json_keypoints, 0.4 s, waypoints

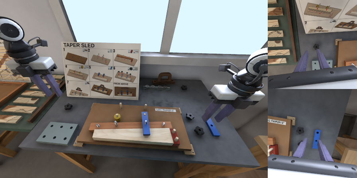R 398 -319 58, -1 1 -100, -1 -100 -1, 44. L 469 379 113, 0 0 -100, 5 -100 0, 35. Base. Camera 153 3 440, 74 3 -67, 3 -100 0
{"right": {"points": [398.5, -320.0, 178.3, 398.1, -287.0, 58.6, 397.6, -351.0, 58.0]}, "left": {"points": [468.7, 378.9, 233.3, 470.5, 351.4, 113.3, 467.5, 406.7, 113.3]}, "base": [0.0, 0.0, 0.000]}

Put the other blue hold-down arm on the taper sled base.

{"right": {"points": [400.5, -340.1, 158.4, 400.4, -308.1, 38.4, 399.8, -372.1, 38.4]}, "left": {"points": [469.2, 379.2, 233.8, 470.4, 351.5, 113.8, 467.7, 406.8, 113.8]}, "base": [-0.1, 0.3, 0.000]}
